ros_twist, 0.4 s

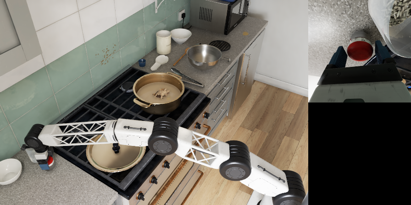R 1115 539 52, 0 1 -100, 61 -79 0, 76. Camera 65 1016 1285, 44 -62 -65, -82 -57 -2

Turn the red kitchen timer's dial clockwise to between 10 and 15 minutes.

twist: {linear: {x: 0.000, y: 0.000, z: 0.000}, angular: {x: 0.00, y: 0.00, z: 0.00}}
gripper: {position: 0.058}
